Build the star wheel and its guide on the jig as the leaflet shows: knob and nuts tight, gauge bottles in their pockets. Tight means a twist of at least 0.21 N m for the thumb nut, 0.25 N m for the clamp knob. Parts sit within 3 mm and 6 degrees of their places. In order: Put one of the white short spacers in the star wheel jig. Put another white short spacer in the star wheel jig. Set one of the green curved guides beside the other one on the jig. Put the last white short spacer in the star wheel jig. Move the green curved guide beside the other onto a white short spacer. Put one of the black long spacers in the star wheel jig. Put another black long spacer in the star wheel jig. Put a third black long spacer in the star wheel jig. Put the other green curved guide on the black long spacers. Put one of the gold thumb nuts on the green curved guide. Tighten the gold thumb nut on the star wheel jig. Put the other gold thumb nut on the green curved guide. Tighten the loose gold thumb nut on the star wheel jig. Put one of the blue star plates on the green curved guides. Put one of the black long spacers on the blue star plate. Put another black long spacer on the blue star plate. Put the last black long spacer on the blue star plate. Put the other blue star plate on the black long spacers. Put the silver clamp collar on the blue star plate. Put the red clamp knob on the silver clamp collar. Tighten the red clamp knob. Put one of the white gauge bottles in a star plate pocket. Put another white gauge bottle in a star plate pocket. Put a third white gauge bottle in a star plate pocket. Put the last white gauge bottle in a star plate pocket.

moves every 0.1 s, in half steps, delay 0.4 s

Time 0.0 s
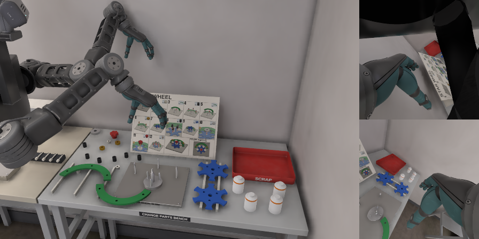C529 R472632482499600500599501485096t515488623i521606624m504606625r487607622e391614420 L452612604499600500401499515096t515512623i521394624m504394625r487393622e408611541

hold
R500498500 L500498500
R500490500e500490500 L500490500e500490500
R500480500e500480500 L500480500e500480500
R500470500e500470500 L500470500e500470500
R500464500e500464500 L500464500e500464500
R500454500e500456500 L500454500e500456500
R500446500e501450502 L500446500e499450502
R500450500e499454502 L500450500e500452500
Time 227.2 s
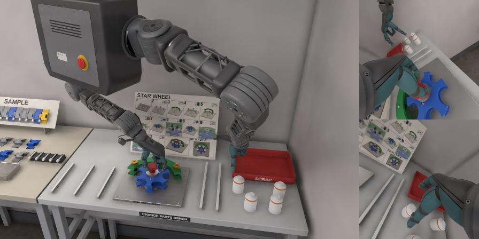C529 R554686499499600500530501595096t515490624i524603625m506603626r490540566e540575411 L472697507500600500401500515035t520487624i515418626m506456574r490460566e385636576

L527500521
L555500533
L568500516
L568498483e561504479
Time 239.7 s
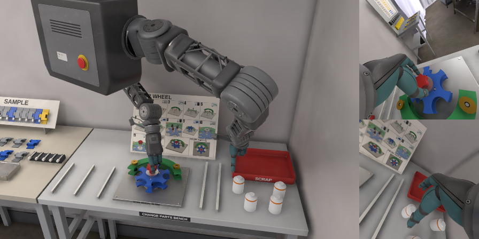C529 R554685499499600499530501595096t515490624i524603625m506603626r490540566e540575411 L472697507501600499479501598035t518487625i516419626m506456566r490458559e420613597

Lt500499500r500500501
Lm500500501
hold
hold
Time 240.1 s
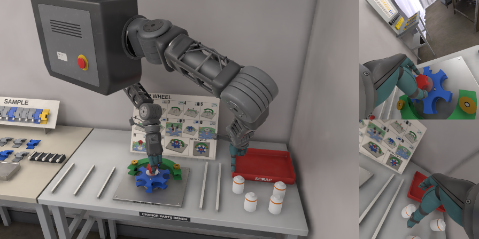C529 R554685499499600499530501595096t515490624i524603625m506603626r490540566e540575411 L472697507500600499480501598035t515487625i515419626m506456573r490460565e420613597

R509508498500512500500t500513500i500488500m500490499 L499480502500494500500
R517518499500526500500 L496462507500486500500
R521530498500538500500t500510500i500490500m500489500 L487458523500468500500
R521540500500546500500t500510500i500490500m500488500 L478466537500448500500
R515546500500550500500t500505500i500497500m500496500r500500499 L470476552500436500500
R508544500501546498500i500498500m500497500r499500500 L465482561500430500500
R504538499501536498500i500499500m500499500r499500500 L466488565500426500500
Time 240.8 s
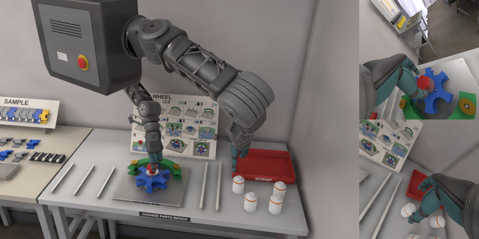C529 R556687499499600499538501592078t515501625i524593626m506595625r490540566e536579410 L472693508501600499475501597034t515487625i515419626m506456574r490460566e419612599

R502528501500524500500t500509500i500494500m500494500r500500499 L464492564500426500500
R502516501500512500500t500502500i500497500m500496500r501500500 L466494565500426500500
R502504501t500507500i500497500m500496500r501500500 L465496567500426500500
Rt500498500i500501500m501500500r500500501 L463498566502426501500
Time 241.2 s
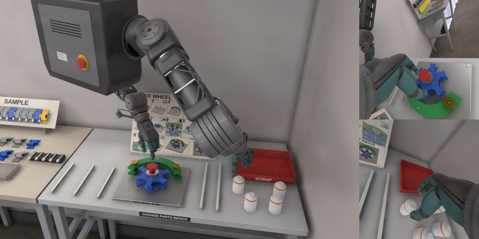C529 R559697499499600500569501572063t515508624i524586626m506587625r490540566e516603408 L466686520500600500431500573034t515487625i515419626m506456574r490460566e387618603

Rm500501500 L464498564502426501500e415498458
Ri500501500m500501500 L466498565502426501500e430496460
L467500563502428499500e444496464
Rt500499500 L468502559502434501500
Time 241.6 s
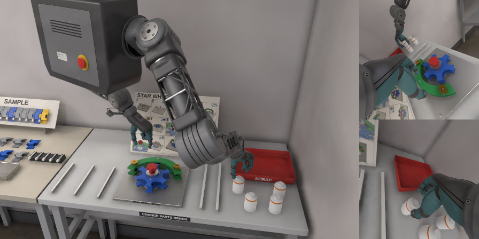C529 R559700500499600500575501567054t515513625i524582626m506582625r490540566e513607410 L459685532500600499406500533034t515487625i515419626m506456574r490460566e367620597

L471502554500440500500
L477502541500452500500
L484502526502468501500
L494502513502484501500
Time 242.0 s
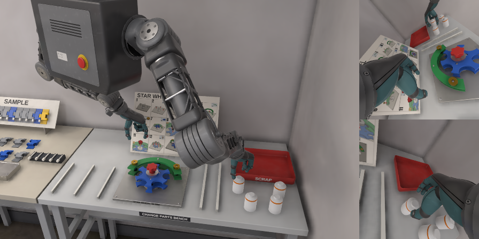C529 R559700499499600500575501567056t515512625i524583626m506583625r490540566e513607409 L452685546500600500402500480034t515487625i515419626m506456574r490460566e351619589

hold
hold
hold
R500522500
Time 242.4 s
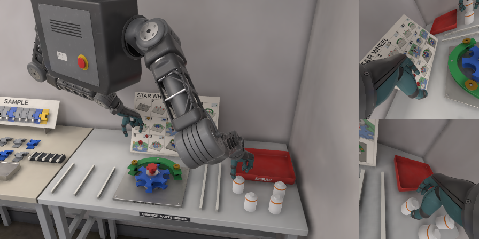C529 R559700499499600500575501567057t515511625i524583626m506583625r490540566e513607409 L447685556500600500415500447034t515487625i515419626m506456574r490460566e346619584

R500542500t500505500i500495500m500495500
R498540499
R500526500t500505500i500495500m500495500
R502512499t500504500i500495500m500495500
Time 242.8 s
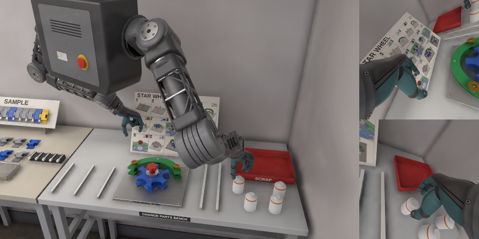C529 R560701499499600500574501567057t515511625i524583626m506583625r490540566e512608410 L447685556500600500416500446034t515487625i515419626m506456574r490460566e346619584

R500504500t500504500i500494500m500495500
Rt500504500i500494500m500495500
Rt500501500i500494500m500495500
Ri500498500m500499500
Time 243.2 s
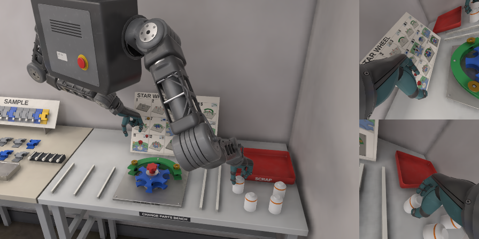C529 R560707499499600500575501567046t515516625i524577626m506577625r490540566e511611412 L447685556500600500416500446034t515487625i515419626m506456574r490460566e346619584

Rt500509499i500497499m500498499r500500499
R500496500t501517497i499494498m500496498r500500497
R500478500t502520496i499492498m500493498
R496454501498496499500t502517496i499491498m500492498r500500497
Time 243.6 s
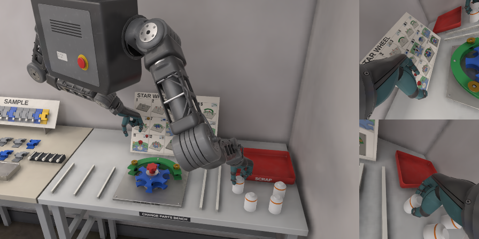C529 R560708499499600500575501567040t515516625i524572626m506572626r490540566e511611412 L447685556500600500416500446034t515487625i515419626m506456574r490460566e346619584

R480432504498488499500t501518496i499489498m500491497r500500497e527450473
R461420511500482500500e530438469
R432426519500476500500r500500497
R405438526500474500500
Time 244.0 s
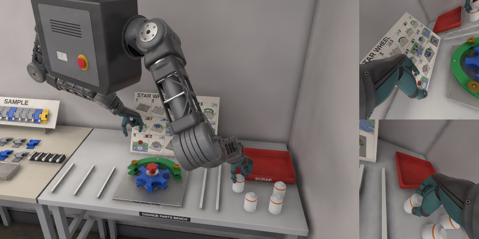C529 R559704499499600500574501567038t515520624i524573625m506573625r490540563e511610412 L447685556500600500416500446034t515487625i515419626m506456574r490460566e346619584

R387456529500474500500r500501497 L498500501
R382470531499472502500
R380482533499472502500e487510500
R380488533499472502500t502518496r500501498e484518504
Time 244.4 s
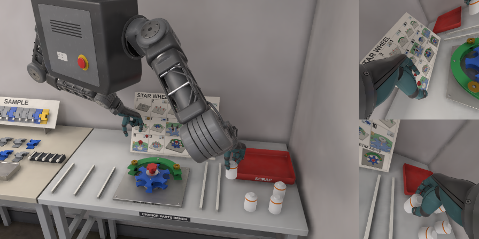C529 R549689502500600499564501577037t515520624i524572625m506572625r490540560e515599406 L447685556500600500416500446034t515487625i515419626m506456574r490460566e346619584

R378494530499472502500e477528508
R378498530500474500500e471536512
R378504532500474500500e468542517
R380510531501474502500e465544521
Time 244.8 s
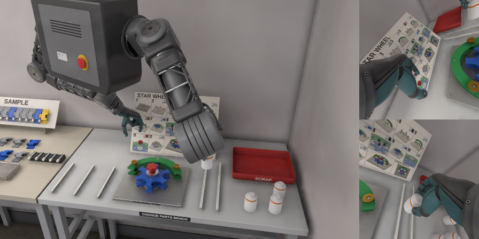C529 R524683509499600499547501588037t515520624i524572625m506572625r490541557e512598404 L447685556500600500416500446034t515487625i515419626m506456574r490460566e346619584

R396518527501476502500e464542523
R415524520499480502500
R443530514499484502500
R471532508499490502500
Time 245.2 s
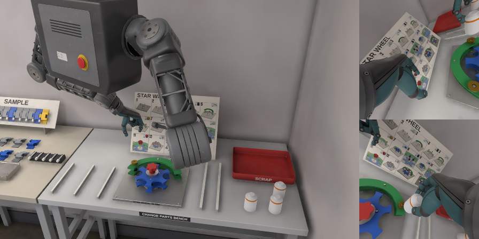C529 R498683516500600499529501596037t516520624i524572625m506572625r490542556e505606406 L447685556499600500416500446034t515487625i515419626m506456574r490460566e346619584

R491522502
R498508501500498500500
hold
hold
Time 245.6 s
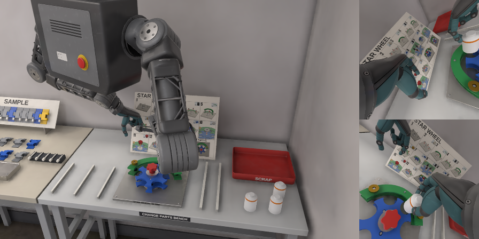C529 R482688520499600499516501599037t516520624i524572625m506572625r490542556e499614411 L446685556499600500416500446034t515487625i515419626m506456574r490460566e346619584

R501500498
R501504496501500502500
R502508494503500505500
R501510496
R501510498
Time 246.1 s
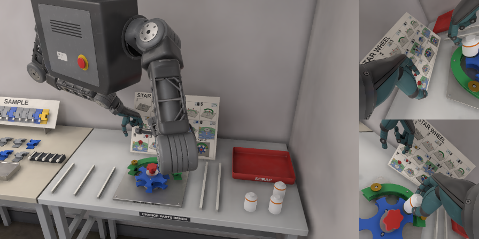C529 R481690520499600499515501599037t516520624i524572625m506572625r490542556e498615412 L447685556500600500416500446034t515487625i515419626m506456574r490460566e346619584

R498510499
R500508500
hold
R500498500
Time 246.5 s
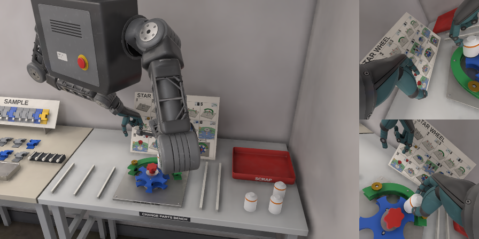C529 R481691519497600500515501599037t516520624i524572625m506572625r490542556e499614411 L447685556500600500416500446034t515487625i515419626m506456574r490460566e346619584

R500496500
hold
hold
hold
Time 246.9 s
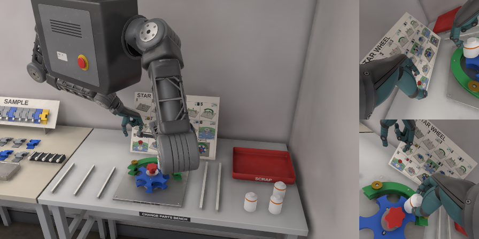C529 R481693519497600500515501599037t516520624i524572625m506572625r490542556e499615412 L447685556500600500416500446034t515487625i515419626m506456574r490460566e346619584

hold
hold
hold
hold
hold
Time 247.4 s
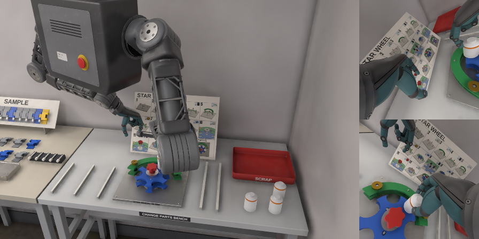C529 R481692519497600500515501599037t516520624i524572625m506572625r490542556e499615412 L447685556500600500416500446034t515487625i515419626m506456574r490460566e346619584

hold
hold
hold
hold
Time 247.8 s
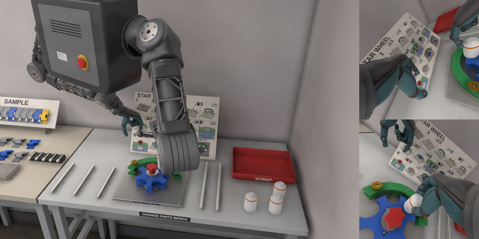C529 R481692519497600500515501599037t516520624i524572625m506572625r490542556e499615412 L447685556500600500416500446034t515487625i515419626m506456574r490460566e346619584

R500516500
R499532502
R499544502
R500546500t501514498i498492499m500494499r500501500
R500538500t500505500i499497500m500498500r500501500
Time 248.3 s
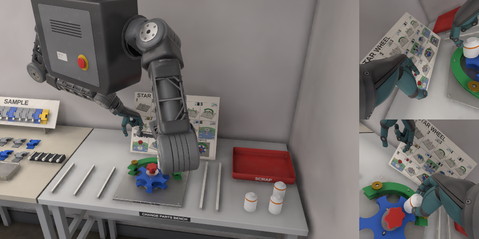C529 R481692519497600500515501599037t516520624i524572625m506572625r490542556e499615412 L447685556500600500416500446034t515487625i515419626m506456574r490460566e346619584

R500524500t500499500i500501500m500501500r500499500
R500512500t500497500i501503500m500503500r500499500
Rt500496500i500505500m500505500
Rt500495500i500507500m500507500r500499504
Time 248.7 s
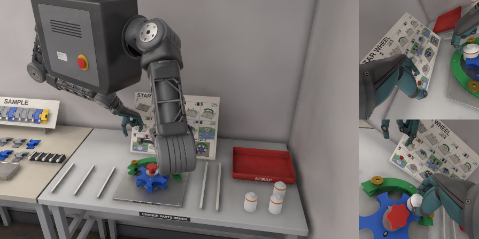C529 R481701520497600500515501599038t516519624i524572626m506572625r490543556e497617414 L447685556500600500416500446034t515487625i515419626m506456574r490460566e346619584

Ri499508500m500507500r500498506
Rt500499500i499506499m500506500r500498506
R502496501t500498500i499506499m500507500r500500506
R504478499500502500500i500502500r500500504
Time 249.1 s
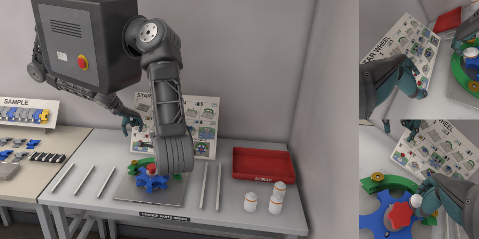C529 R481704520497600500515500599043t515516625i524574626m506575625r490542556e496618415 L447685556500600500416500446034t515487625i515419626m506456574r490460566e346619584

R512460493500504500500m500502500
R543464475500510500500i500498500m500498500r500500501
R579478459501518498500
R604488446501524498500i500499500m500498500
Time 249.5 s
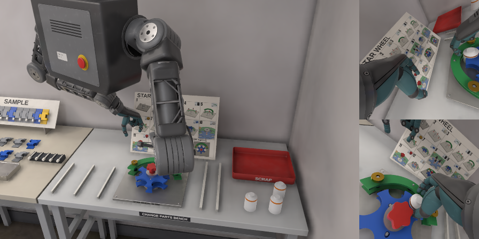C529 R481704520497600500515501599056t515513625i523583625m506583625r490540563e496618415 L446685556500600500416500446034t515487625i515419626m506456574r490460566e346619584

R612492440500526500500
R616496439500528500500
R618498439499528498500e526448475
R617500437499528498500e523452480
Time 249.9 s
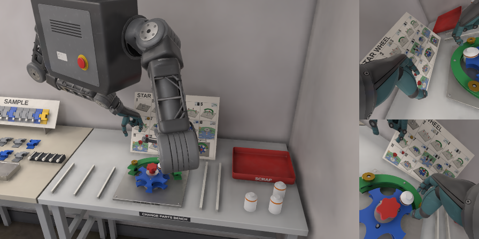C529 R493697513498600500524500597057t515511625i523583625m506584625r490540566e501609407 L447685556500600500416500446034t515487625i515419626m506456574r490460566e346619584

R619500437501526498500
R617502437500526500500
R618502439498528499500
R618502441499528498500
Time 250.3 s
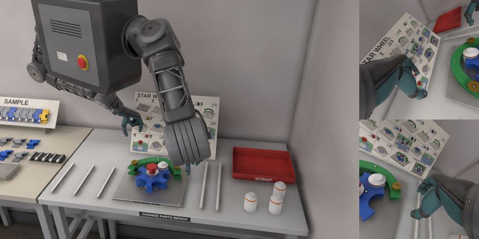C529 R517696500498600500543501590057t515511625i523583625m506583625r490540566e507597401 L446685556500600500416500446034t515487625i515419626m506456574r490460566e346619584

R614504440499526498500
R602506445499524498500
R589508454501522498500
R564514467501516498500
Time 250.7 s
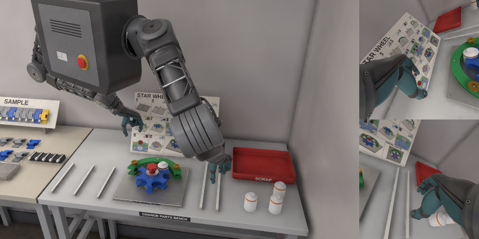C529 R543696487498600501560501580057t515511625i523583625m506583625r490540566e511590399 L447685556500600500416500446034t515487625i515419626m506456574r490460566e346619584

R540516479498510499500
R519512491
hold
hold
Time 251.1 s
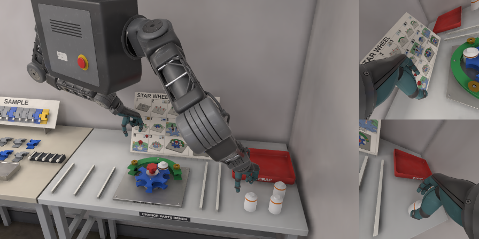C529 R563698476499600501573500568057t515511625i523583625m506583625r490540566e515589400 L447685556500600500416500446034t515487625i515419626m506456574r490460566e346619584

R498500499
R498504499
R498522499
R498538501t500504500i500495500m500495500
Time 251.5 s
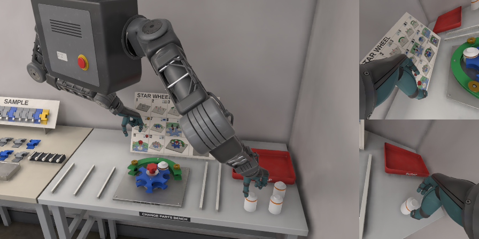C529 R567700474499600500575501566057t515511625i523583625m506583625r490540566e516590401 L447685556500600500416500446034t515487625i515419626m506456574r490460566e346619584

R499536504
R499526502t500504500i500495500m500495500
R500512500t500504500i500495500m500495500
Rt500504500i500495500m500495500
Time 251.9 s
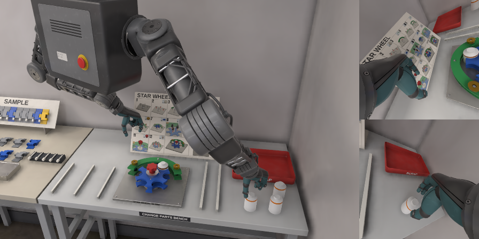C529 R567702474499600500575501566057t515511625i523583625m506583625r490540566e515591401 L447685556500600500416500446034t515487625i515419626m506456574r490460566e346619584

Rt500504500i500495500m500495500
Rt500504500i500495500m500495500
Rt499500500i500495500m501500500
Rt500504499i500499500m500499500
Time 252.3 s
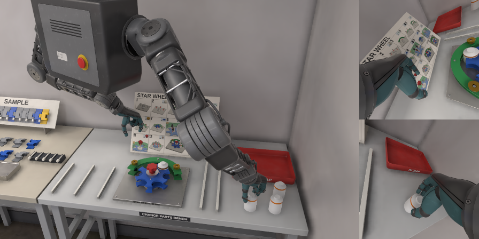C529 R567708474499600500575501566044t515516625i523575625m506576625r490540566e514596403 L447685556500600500416500446034t515487625i515419626m506456574r490460566e346619584

R500498500t501512498i500497499m500496499r500500498
R500476500t502519496i499494498m499492497r500500497e509478492
R497452503500498500500t501518496i499492498r500500497e513458485
R491440510500494500500t501518496i499490498m500490497r500500497e513450483
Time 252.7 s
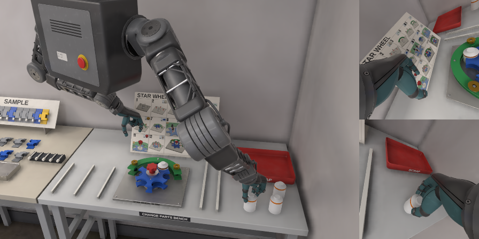C529 R567708474499600500575501566040t515517625i524571626m506573625r490540566e514596403 L447685556500600500416500446034t515487625i515419626m506456574r490460566e346619584

R482442518500492500500r500500497e510456486
R479444523500492500500r500500497e486476485
R463444541500492500500r500501497e463500485
R436444567500488500500e467510490
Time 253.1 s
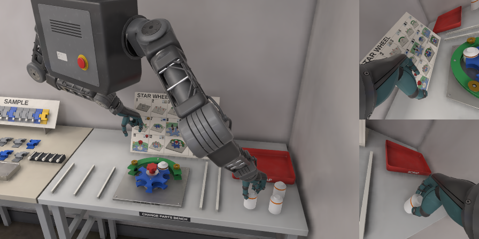C529 R566703474499600500574501567038t516520624i524572625m506573625r490540563e515592402 L446685556500600500416500446034t515487625i515419626m506456574r490460566e346619584

R416452585500484500500r500501498
R408466590500484500500
R400482589500484500500r500501498
R395492585500484500500
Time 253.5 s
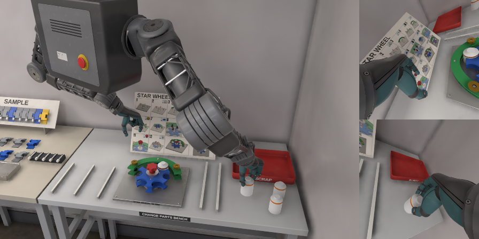C529 R561690480499600500571501571037t515520624i524571625m507573625r490541559e513586399 L447685556500600500416500446034t515487625i515419626m506456574r490460566e346619584

R389496577502484501500
R384498567501484502500e469558526
R378500558499484502500e461554526
R374502550500484500500e447550524
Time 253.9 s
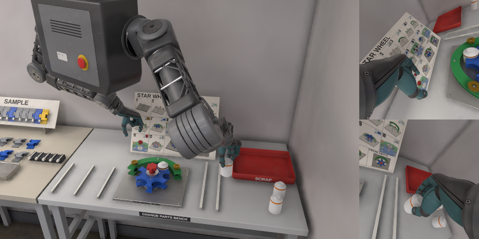C529 R542683498500600500562501579037t515520624i524571625m507573625r490542557e508594400 L447685556500600500416500446034t515487625i515419626m506456574r490460566e346619584

R369502540502484501500
R368502529499484502500
R368502521499484502500
R368504517499484502500
